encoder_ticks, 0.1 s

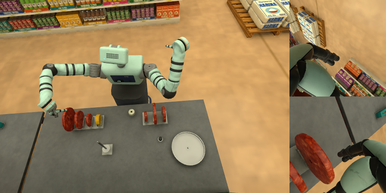R joints 143 86 -121 91 -124 137 -140, 456 -396 1091, -36 31 -88, 20 -90 -39, 81, tips 13 -10 103, 18 89 104, 3 89 105. L joints 111 47 30 102 -12 118 54, 73 380 1334, -67 -57 -48, 41 -82 41, 81, tips 13 9 104, 20 -86 105, 5 -87 105. Torso joints 180. Base. Camera 884 283 2051, -51 -8 -86, -5 100 -6
3677,3028,669,3088,636,3604,453,81,13,-10,103,18,89,104,3,89,105,3316,2585,2393,3203,1912,3386,2658,81,13,9,104,20,-86,105,5,-87,105,180,0,0,2048

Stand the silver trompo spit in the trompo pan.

3676,3028,669,3089,636,3604,454,81,13,-10,103,18,89,104,3,89,105,3298,2657,2384,3169,1721,3383,2727,81,13,8,103,20,-86,105,5,-87,105,180,0,0,2048
